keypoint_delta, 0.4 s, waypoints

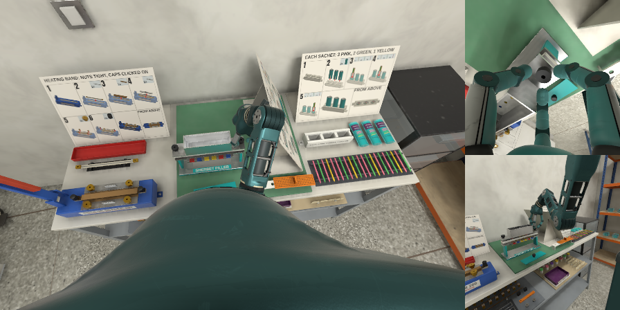R 33 650 416, -15 99 8, 35 13 -93, 35, tips 0 -25 153, 23 13 152, -22 13 152. Base. Head -7 62. Camera 824, 0 88 47, 100 0 0

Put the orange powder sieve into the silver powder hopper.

R500492501498500503501502495t500500500i500500500m500500500
